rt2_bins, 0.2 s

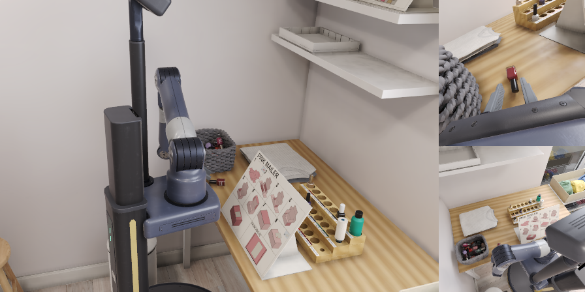R 284 278 50, 75 -39 -53, -47 -89 0, 37. Base. Camera -482 -1271 1034, 42 80 -44, 89 -45 4

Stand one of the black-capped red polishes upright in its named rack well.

0 130 127 125 128 128 128 143 128 128 128
